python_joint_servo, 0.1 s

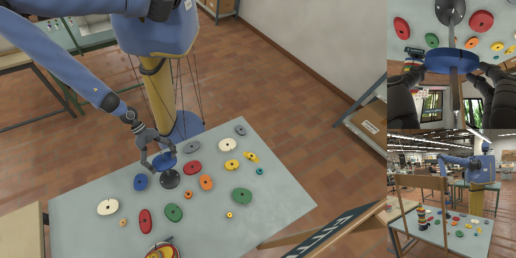R joints 64 133 -123 131 8 -20 3, 226 -762 258, 61 -30 -74, 51 85 7, 100, tips 0 -65 177, 15 70 178, -15 45 178. Torso joints 895. Base. Camera 476 -1096 1076, -16 55 -82, 96 27 -1
arm.servo_j([1.113, 2.314, -2.154, 2.293, 0.146, -0.343, 0.049])
arm.gripper.move(0.100)
arm.move_thumb(0.000, -0.065, 0.177)
arm.move_index(0.015, 0.070, 0.178)
arm.move_middle(-0.015, 0.045, 0.178)
torso.move(0.895)
base.move(0.000, 0.000, 0.000)

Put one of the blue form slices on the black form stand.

arm.servo_j([1.185, 2.237, -2.294, 2.233, 0.235, -0.366, -0.004])
arm.gripper.move(0.085)
arm.move_thumb(0.000, -0.048, 0.177)
arm.move_index(0.015, 0.048, 0.179)
arm.move_middle(-0.015, 0.046, 0.178)
